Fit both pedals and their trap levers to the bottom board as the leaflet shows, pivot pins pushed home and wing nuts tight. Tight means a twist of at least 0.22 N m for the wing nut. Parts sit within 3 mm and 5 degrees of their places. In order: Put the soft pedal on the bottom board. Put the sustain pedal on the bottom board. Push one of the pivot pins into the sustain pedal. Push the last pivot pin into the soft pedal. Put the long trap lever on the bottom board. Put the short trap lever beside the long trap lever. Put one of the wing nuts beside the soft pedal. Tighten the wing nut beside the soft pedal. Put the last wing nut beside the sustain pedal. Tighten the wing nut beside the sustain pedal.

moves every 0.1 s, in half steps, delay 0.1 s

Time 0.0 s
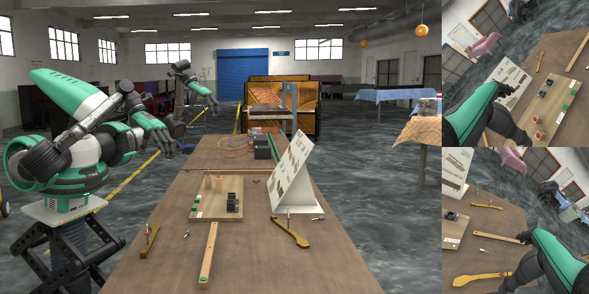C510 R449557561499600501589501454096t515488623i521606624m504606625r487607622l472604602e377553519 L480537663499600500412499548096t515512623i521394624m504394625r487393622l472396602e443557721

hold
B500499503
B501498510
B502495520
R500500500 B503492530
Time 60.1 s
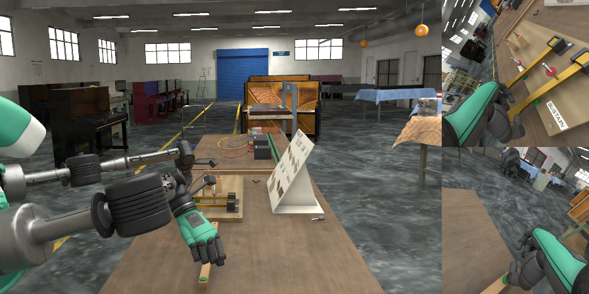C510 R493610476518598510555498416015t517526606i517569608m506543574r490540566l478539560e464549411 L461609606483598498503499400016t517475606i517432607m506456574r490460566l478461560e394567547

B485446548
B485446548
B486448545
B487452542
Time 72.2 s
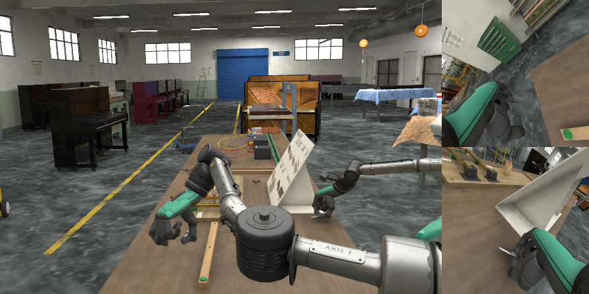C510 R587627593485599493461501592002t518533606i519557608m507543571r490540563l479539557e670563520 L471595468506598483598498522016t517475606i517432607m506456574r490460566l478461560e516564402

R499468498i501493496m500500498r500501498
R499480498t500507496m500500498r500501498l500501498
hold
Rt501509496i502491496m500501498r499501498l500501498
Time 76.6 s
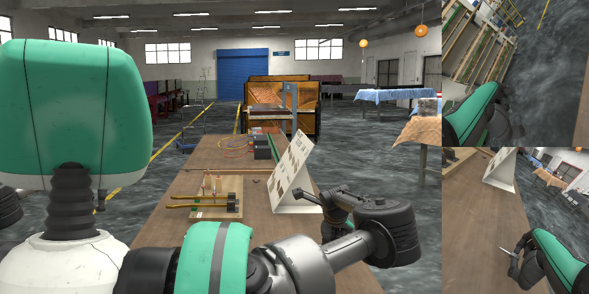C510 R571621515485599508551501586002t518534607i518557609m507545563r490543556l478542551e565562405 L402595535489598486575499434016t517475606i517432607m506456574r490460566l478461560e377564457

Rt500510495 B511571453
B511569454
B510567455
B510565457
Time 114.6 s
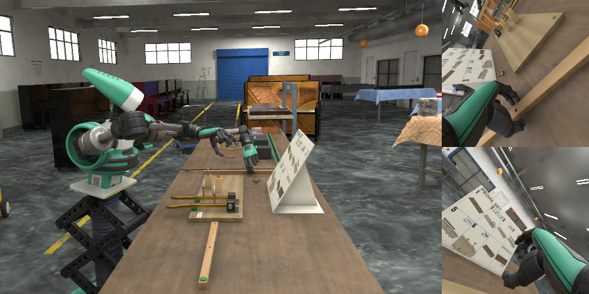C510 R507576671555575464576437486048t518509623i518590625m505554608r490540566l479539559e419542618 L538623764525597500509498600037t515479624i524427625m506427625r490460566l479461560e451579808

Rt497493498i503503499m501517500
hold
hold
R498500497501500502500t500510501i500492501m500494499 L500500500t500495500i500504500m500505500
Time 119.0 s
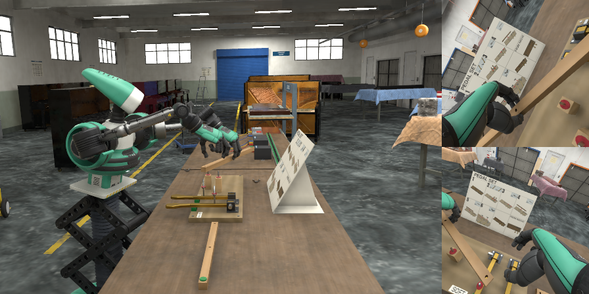C510 R494571620505594534600497493050t515514624i524579626m506579625r490540566l479539560e387553588 L510587685511597522411499546016t516469624i524438625m507438625r490458556l478458551e470561765

R499510498502498503500 L451504451500464500500e493478424
R499508498 L459506463500468500500e490470441
R497506500501500502500 L469508473500474500500e490470454
L481512484500480500500e492480467
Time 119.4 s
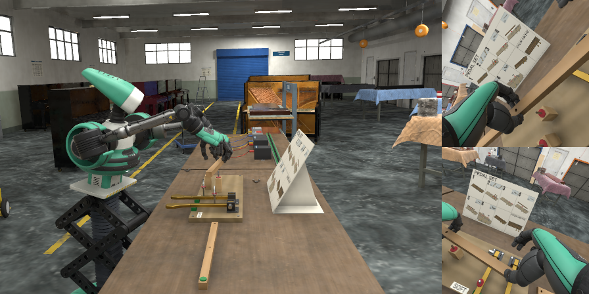C510 R493574619502593536600500495050t515514624i524579626m506579625r490540566l479539560e387553588 L498588673504597525402499518016t516469624i524438625m507438625r490458556l478458551e469557750

L490512492500486500500e495488482
L496508498e498494490
L498502501501498502500
L500498500
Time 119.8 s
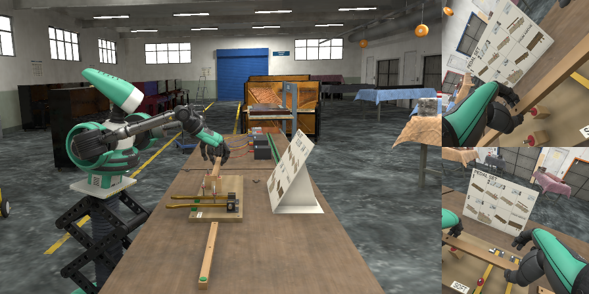C510 R493574619501593536600501494050t515514624i524579626m506579625r490540566l479539560e387554588 L495590671501597525400499507016t516469624i524438625m507438625r490458556l478458551e468554745

R500500500 L500498500500500500500
hold
R500506503
R501514504500498500500
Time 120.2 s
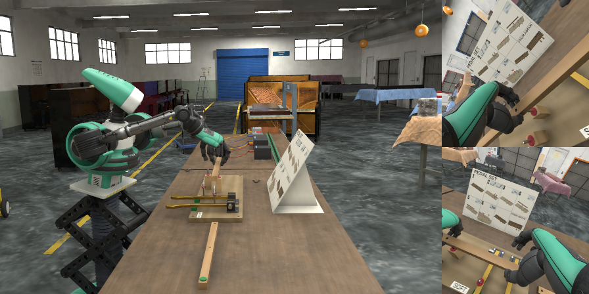C510 R493574619501593536600501494050t515514624i524579626m506579625r490540566l479539560e387554588 L496590671501597525400499507016t516469624i524438625m507438625r490458556l478458551e468554745

R501528502
R500540500
R500546500
R498546501
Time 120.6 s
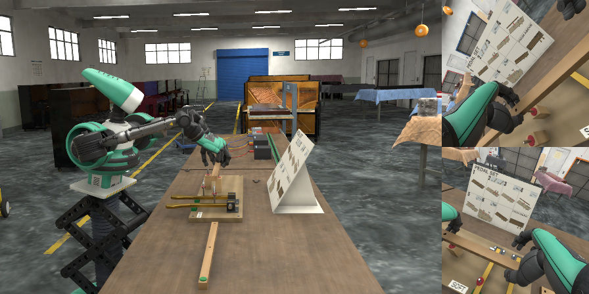C510 R494581620501593536600501495050t515514624i524579626m506579625r490540566l479539560e387556588 L496590671501597525400499507016t516469624i524438625m507438625r490458556l478458551e468554745

R498540501
R498534501e493504497 Lt503468486m499516493r500499500
R498524501
R497514500
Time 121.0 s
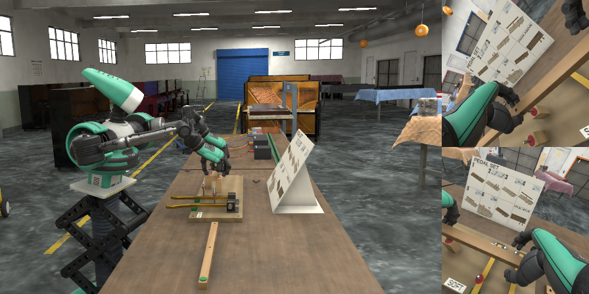C510 R493589620501593536600501495050t515514624i524579626m506579625r490540566l479539560e386559587 L496590671501597525400499507016t516469624i524438625m507438625r490457556l478458551e468554745

hold
R500500500
hold
hold
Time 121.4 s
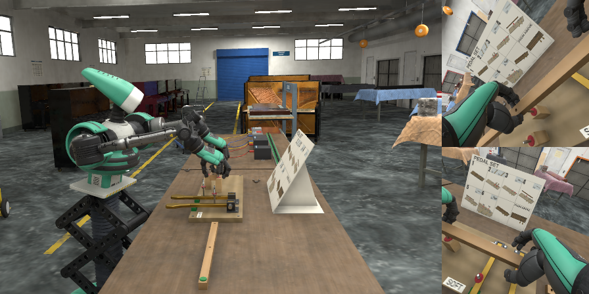C510 R493591620501593536600501495050t515514624i524579626m506579625r490540566l479539560e385559587 L496590671501597525400499507016t515469624i524438625m508438626r490457556l478458551e468554745

Rt500503500i500497500m500497500
R497498500500502500500t500505500i500495500m500495500
Rt500505500i500495500m500495500
R498498501500500500500t500505500i500494500m500495500
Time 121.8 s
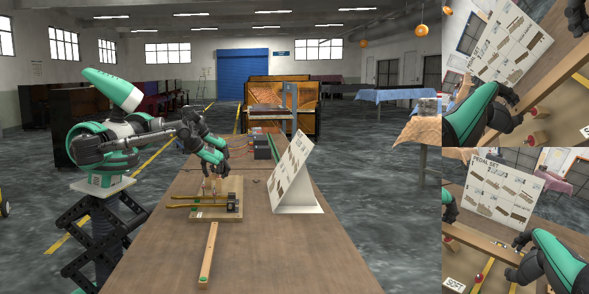C510 R493591620501593536600501495044t515517624i524576626m506576625r490540566l479539560e385559587 L496590671501597525400499507016t515469624i524438625m508438626r490457556l478458551e468554745

R498498501500498500500t500504500i500494500m500495500
Rt500504500i500494500m500495500
Rt500504500i500494500m500495500
Rt500504500i500494500m500495500
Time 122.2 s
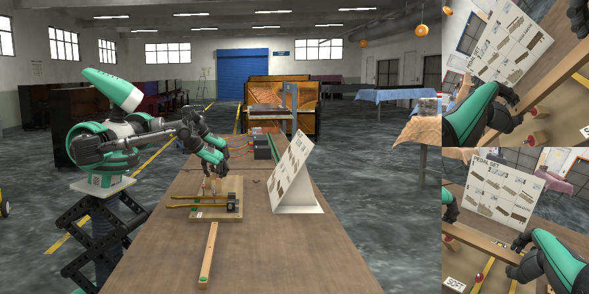C510 R493590620501593536600501495032t515522624i524569626m506570625r490540566l479539560e385559586 L496590671501597525400499507016t515469624i524438625m508438626r490457556l478458551e468554745

Rt500504500i500494500m500495500
Rt500505500i500494500m500495500
Rt500505500i500494500m500495500
Rt500505500i500494500m500495500
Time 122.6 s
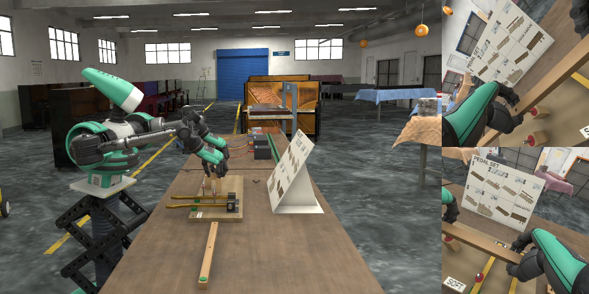C510 R493590620501593536600501495021t515526625i524562626m506564625r490540566l479539560e385559586 L496590671501597525400499507016t515469624i524438625m508438626r490457556l478458551e468554745

Rt500500499i500499499m500495500
Rt500500499m500495500
R500500500t500508498i499494498m500498499r500500499l500500499
R500504500502500499500t501518496i498490498m500496497r500500497l500500498 L497502500
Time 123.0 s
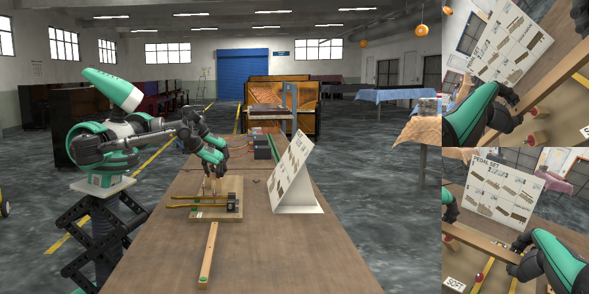C510 R493590620501593536600501495020t515525624i524561625m506559626r490540566l479539560e385559586 L496590671501597525400499507016t515469624i524438625m508438626r490457556l478458551e468554745

R500510497t502526492i498487496m500492495l501500497 L498504497502498499500e498492497
R500514497503498498500t502526492i497486495m499490495r500500497 L498508497503498498500t505468486m498517492e497488495
R500514497503498498500r500500497l501501497 L498508497e495482493
R499512498r500500497 L498506497503500498500e495486493
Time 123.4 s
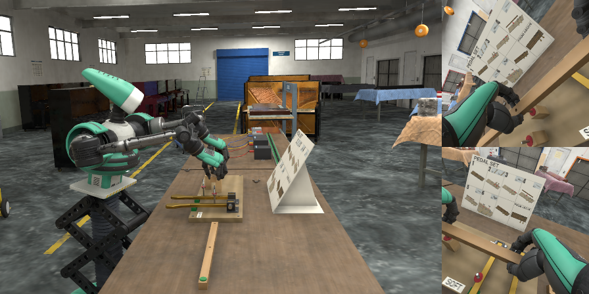C510 R493593619502593538600500496016t515528624i524559626m506560625r490540563l479539557e385560586 L495592670501596527400500506016t516469624i524438625m508438626r490457556l478458551e468552744

R500510500502500499500t503525492r500500497l501500498 L499504498e495486493
Ri498485495r500500497l500500498 L500502500
hold
R498500501r500501497l500500498
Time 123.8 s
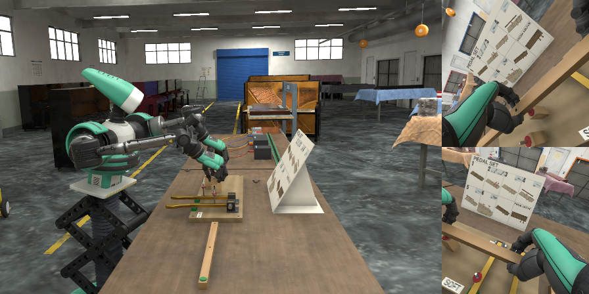C510 R494594619503592539600499496016t515528625i524559626m506560625r490540560l479540554e384561586 L495593670502596528400500506016t516469624i524438625m508438626r490457556l478458551e467550743

hold
Rl500501498
hold
Rm500491496r499501499
R500502503500498497500 L500500500500500497500
R500504503i497485494r499501499l500501499 L500502500
R497508502500500500500 L498504501
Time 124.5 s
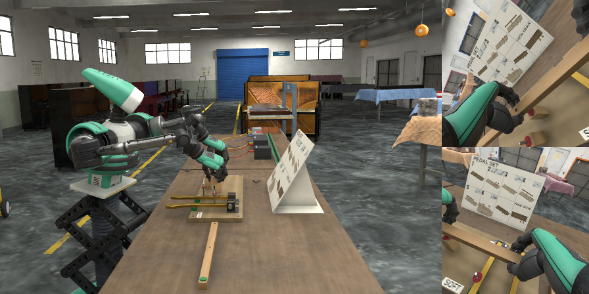C510 R494594619503592539600499496016t515528625i524559626m506560625r490541557l478541552e384561586 L495593670502596528400500506016t516469624i524438625m508438626r490457556l478458551e467550743

R498508501 L497506500
R498510501r500502499 L499508498
R500510500 L499508498
R498512501 L499508498
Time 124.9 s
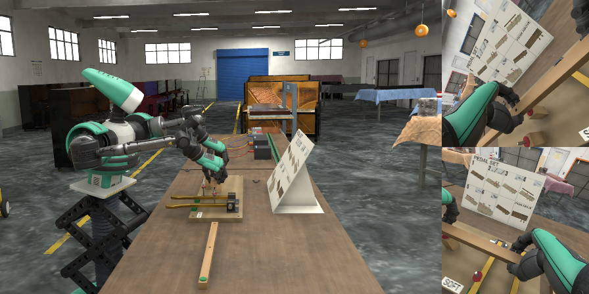C510 R493596619503592539600498496016t515528625i524559626m506560625r490542556l478542551e384562586 L495595670503596528400501506016t516469624i524438625m508438626r490457556l478458551e467551743

R500500500500500500500 L500498500
R500498500
hold
hold
